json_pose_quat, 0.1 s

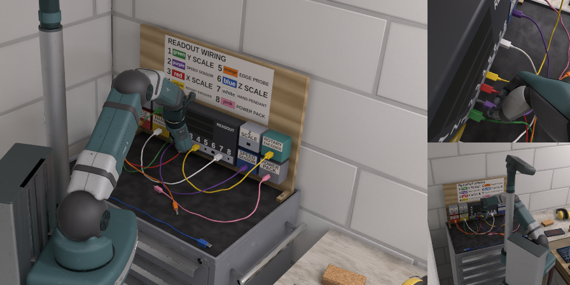R 141 694 74, -38 66 -66, 56 -40 -72, 2, tips 17 28 125, 18 49 120, 5 40 64. Base. Camera 471 -1155 1118, -10 87 -48, 99 15 6
{"arm": {"position": [0.141, 0.694, 0.074], "rotation": [0.412, -0.835, -0.361, 0.046], "gripper": 0.002, "thumb": [0.017, 0.028, 0.125], "index": [0.018, 0.049, 0.120], "middle": [0.005, 0.040, 0.064]}, "base": [0.000, 0.000, 0.000]}

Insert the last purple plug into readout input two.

{"arm": {"position": [0.142, 0.696, 0.072], "rotation": [0.413, -0.835, -0.361, 0.048], "gripper": 0.000, "thumb": [0.019, 0.048, 0.120], "index": [0.019, 0.039, 0.115]}}
